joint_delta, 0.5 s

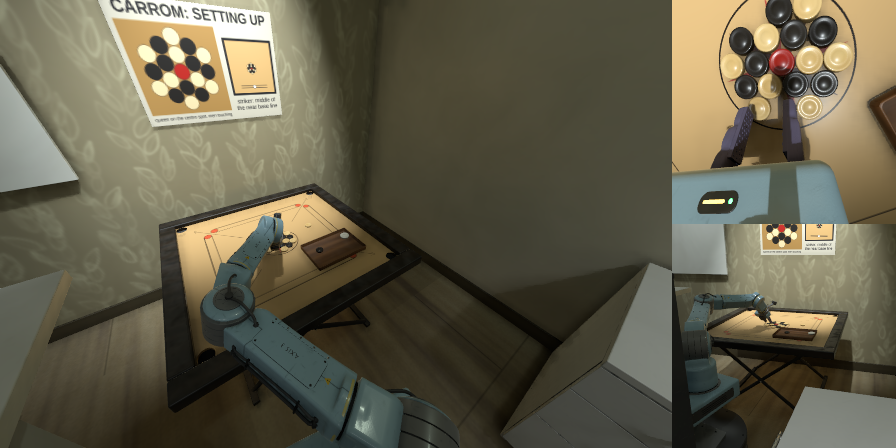R joints -46 78 -82 75 -73 -59 -9, 783 119 539, 59 -9 -80, -16 -99 -1, 37. Torso joints 122. Base. Camera 22 152 1128, 77 -30 -56, -36 -93 0

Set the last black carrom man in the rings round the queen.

R528459505648596470297500 B500500500
